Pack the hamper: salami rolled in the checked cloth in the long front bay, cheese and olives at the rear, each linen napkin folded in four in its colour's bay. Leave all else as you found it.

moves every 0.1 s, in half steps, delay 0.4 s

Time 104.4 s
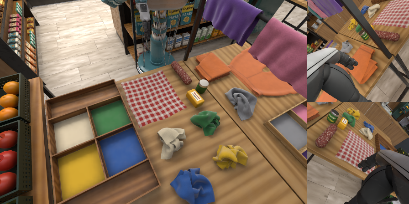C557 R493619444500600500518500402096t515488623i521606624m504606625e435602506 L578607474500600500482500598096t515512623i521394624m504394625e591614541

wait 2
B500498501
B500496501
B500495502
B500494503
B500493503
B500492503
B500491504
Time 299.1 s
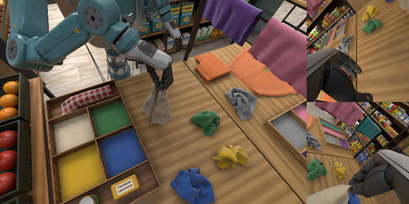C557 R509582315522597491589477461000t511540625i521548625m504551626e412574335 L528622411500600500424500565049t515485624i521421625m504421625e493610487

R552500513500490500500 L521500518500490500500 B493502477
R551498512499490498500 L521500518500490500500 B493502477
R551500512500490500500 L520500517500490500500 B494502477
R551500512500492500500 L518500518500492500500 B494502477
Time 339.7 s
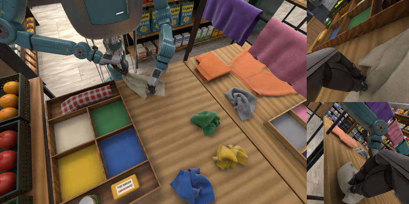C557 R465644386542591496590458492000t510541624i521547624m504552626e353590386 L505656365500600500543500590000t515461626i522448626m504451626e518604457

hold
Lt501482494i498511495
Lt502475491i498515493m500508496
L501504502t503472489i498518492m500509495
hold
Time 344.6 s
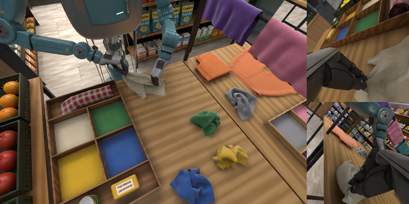C557 R465643385542591496590458491000t510541624i521547624m504552626e353590386 L509644369500600500537500593000t515458626i523448626m503454625e522604461

R511458474501512502500 L514460510494484501500
R513458473501512502500 L513462507494486501500
R514460475499514503500 L513462507494486501500
R514462475499514503500 L514462506495486503500
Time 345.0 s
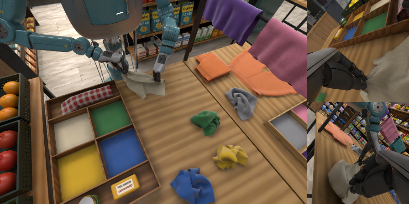C557 R466636381540591493590459485000t510541624i521547624m504552626e354590386 L511638371499600496530504595000t515458626i523448626m503454625e522604464

R516460474501512502500 L514462506495484503500
R515462472501512502500 L515462503494484501500
R516462474501514502500 L515464503494486501500
R517464473499514503500 L515464503494488501500
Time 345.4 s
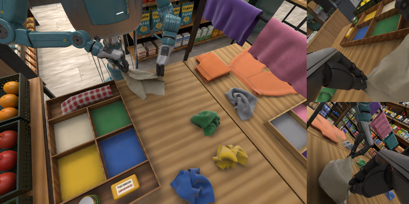C557 R470627375538592489589461475000t510541624i521547624m504552626e357590383 L514629372499600491518509598000t515458626i523448626m503454625e522605468

R517464471499512503500 L515464503494488501500
R518464470501512502500 L515464503493488499500
R519466472501512502500 L516464501493490499500
R521466471500514500500 L517464498491490500500
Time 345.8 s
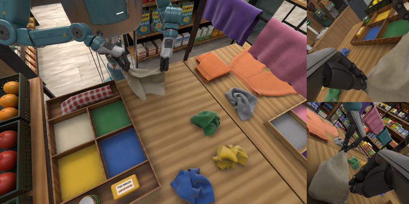C557 R473619369535593486587463467000t510541624i521547624m504552626e362591381 L517621373499599486507514599000t515458626i523448626m503454625e522605469

R521466471500514500500e534494482 L518464495491490500500e495500491
R521466471500512500500 L519466493493490499500
R523466470501512502500 L518466491493492499500
R525468469501512502500 L520466490492492497500
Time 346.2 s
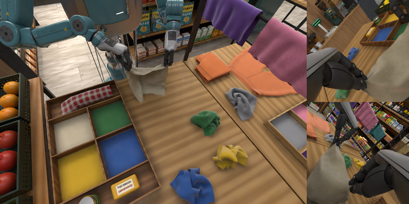C557 R477611363533593484583464459000t510541624i521547624m504552626e369590378 L521613373500598480499520598000t515458626i523448626m503454625e523605469

R525468471500512500500 L521464489492490497500
R524468472500512500500 L520466487491490500500
R525468469501514502500 L519466485491490500500
R527470470501514502500 L520466483491490500500
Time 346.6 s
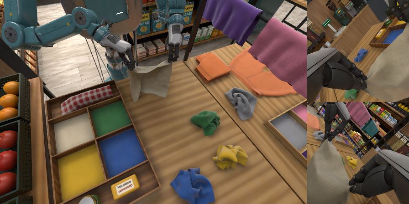C557 R481605357530594482580465452000t510541624i521547624m504552626e375589374 L524606371502597476493524597000t515458626i523448626m503454625e522605467

R527472470498512501500 L522468482493490499500
R523476475498510501500 L518474486493494499500
R515484481500506500500 L513482491495496498500
R507492492500504500500 L506490495
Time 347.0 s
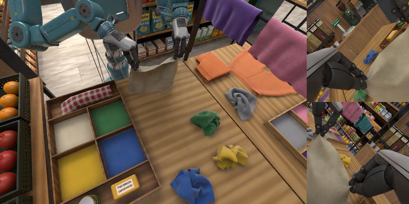C557 R487597350527594479575466443000t510541624i521547624m504552626e387586371 L530598368505595469485531594000t515458626i523448626m504454625e523603462

L501496497500498500500
L500500500
hold
R502500499
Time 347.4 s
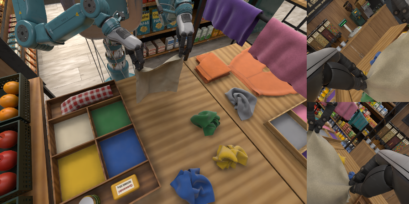C557 R491594345526594478572466439000t510541624i521547624m504552626e392584370 L533594365507594466482535592000t515458626i523448626m504455625e524602460

hold
hold
hold
hold
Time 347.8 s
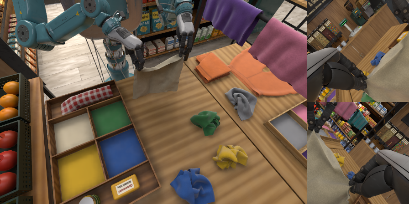C557 R491594345526594477572466439000t510541624i521547624m504552626e393584370 L533593365507594466482534592000t515458626i523448626m504455624e524602459

hold
hold
hold
hold
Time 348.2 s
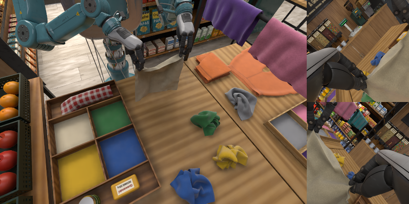C557 R491594345526594477572466439000t510541624i521547624m504552626e393584370 L533594365507594466482534592000t515458626i523448626m504455624e524602459

hold
hold
hold
hold
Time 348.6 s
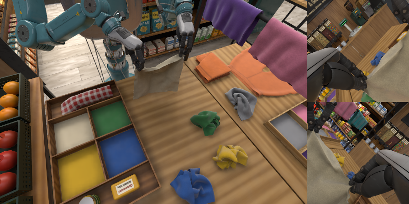C557 R491594345526594477572466439000t510541624i521547624m504552626e393584370 L533594365507594466482534592000t515458626i523448626m504455624e524602459

R497508504 L499508503
R494516505503500501500 L497518508503500501500
R492526511504498503500 L498528513
R490534514 L497532515503500501500
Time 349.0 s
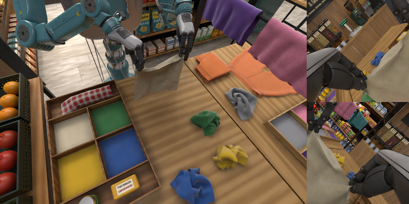C557 R491594345526594477572466439000t510541624i521547624m504552626e393584370 L533594365507594466482534592000t515458626i523448626m504455624e524602459

R489536517502500504500 L495534521504500500500
R488532520504500503500 L493532522504502500500
R487528523504500503500e486508507 L492530524505502502500
R486528525502500504500 L491528525505500502500
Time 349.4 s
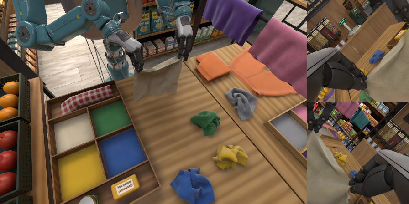C557 R489599347525595479573467439000t510541624i521547624m504552626e390587372 L532599368506594468482533593000t515458626i523448626m504455624e523604464

R487526527502500504500 L489526526
R486524530502500504500 L488524529503500501500
R486522530504500503500 L485522532504500500500
R487522532504500503500 L483522532505500502500
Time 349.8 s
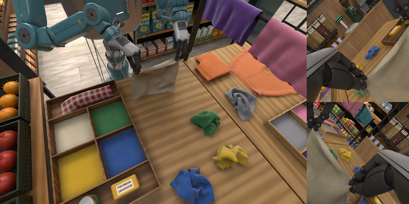C557 R486605352523595481573470439000t510541624i521547624m504552626e387589374 L530606373505596471482529594000t515458626i523448626m504455624e521605470

R485524532503500505500 L483522532505500502500
R485522532 L485522532
R485522532502500504500 L485522532504500500500
R485522532504500503500 L484522531
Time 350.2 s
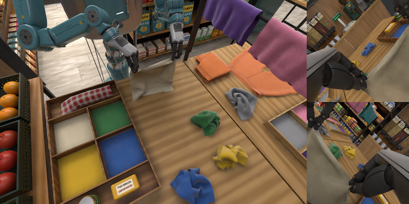C557 R484610358521596483574473438000t510541624i521547624m504552626e386591376 L528610379505596473482527595000t515458626i523448626m504455624e519606476

R487522532504500503500 L484522531504500500500
R487522532504500503500 L486522530505500502500
R486520530502500504500 L486522530
R484522531502500504500e489506510 L484522531503500501500
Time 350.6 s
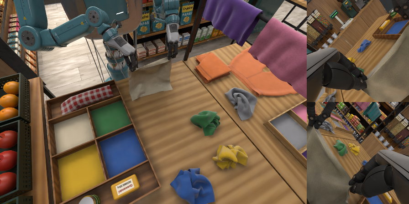C557 R480615365519597484574476438000t510541624i521547624m504552626e383594380 L524615386505597476482524595000t515458626i523448626m504455625e517607483

R485522532502500504500 L485522532504500500500
R485520532504500503500 L485520532504500500500
R484520531504500503500 L484520531505500502500e477496534
R486520530502500504500 L484520531e478494532
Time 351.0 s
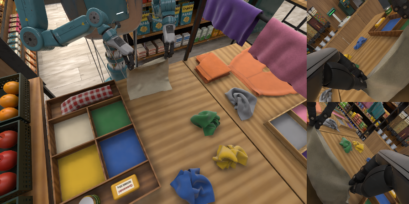C557 R477620373516598486575479437000t510541624i521547624m504552626e380597384 L521620393504598479482521596000t515458626i523448626m504454625e513607493

R489516526502500504500 L488516524503500501500
R492512520 L493512517
L496506509
hold
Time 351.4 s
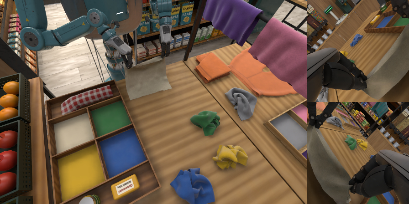C557 R474624379515598488575481437000t510541624i521547624m504552626e378599386 L518624399503598482482518597000t515458626i523448626m504454625e510606498

L500500500
hold
R500500500
L500502500
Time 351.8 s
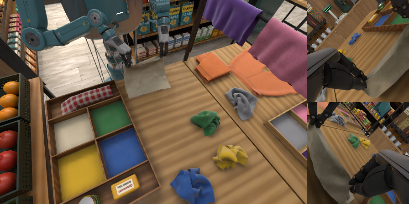C557 R472626382513598489576482437000t510541624i521547624m504552626e377600389 L516626403503598483482518597000t515458626i523448626m504454625e507605503

R497508499501500502500 L500508500503500501500
R496516500 L501516497
R495524498504500503500 L503522492504500500500
R494528497504502503500 L501528488504498500500
R497526495502502504500 L502528486504498500500
R501524493502500504500 L505524484503500501500
